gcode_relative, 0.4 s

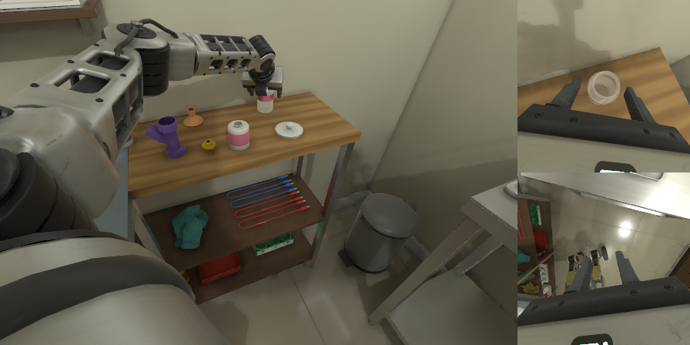R 431 -280 272, 0 0 -100, -2 -100 0, 42. L 657 528 62, 56 36 -74, 54 -84 0, 76. Base. Head 42 43. Camera 102 56 396, 54 49 -68, 67 -74 0

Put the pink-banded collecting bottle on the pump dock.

T2 G91 G1 X-0.4 Y0.6 Z-2.2 A0.0 B0.0 C0.0 S41.9
